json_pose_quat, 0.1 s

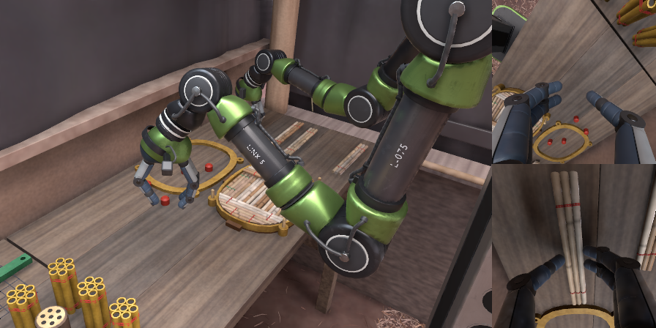R 613 -402 30, 0 0 -100, -99 10 0, 26, tips 0 -22 145, 12 21 146, -12 22 146. L 492 223 168, 0 0 -100, 87 50 0, 36, tips 0 27 145, 12 -26 147, -12 -26 146. Base. Camera 91 787 675, 34 -78 -53, -90 -43 5
{"right": {"position": [0.613, -0.402, 0.030], "rotation": [0.000, -0.669, 0.743, -0.001], "gripper": 0.026, "thumb": [0.000, -0.022, 0.145], "index": [0.012, 0.021, 0.146], "middle": [-0.012, 0.022, 0.146]}, "left": {"position": [0.492, 0.223, 0.168], "rotation": [0.001, 0.500, 0.866, 0.000], "gripper": 0.036, "thumb": [0.000, 0.027, 0.145], "index": [0.012, -0.026, 0.147], "middle": [-0.012, -0.026, 0.146]}, "base": [0.000, 0.000, 0.000]}

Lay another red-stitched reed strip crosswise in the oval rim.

{"right": {"position": [0.568, -0.407, 0.030], "rotation": [0.000, -0.666, 0.746, -0.001], "gripper": 0.012, "thumb": [0.000, -0.020, 0.144], "index": [0.012, 0.020, 0.146], "middle": [-0.012, 0.021, 0.146]}, "left": {"position": [0.493, 0.223, 0.168], "thumb": [0.000, 0.026, 0.145], "middle": [-0.012, -0.027, 0.147]}}
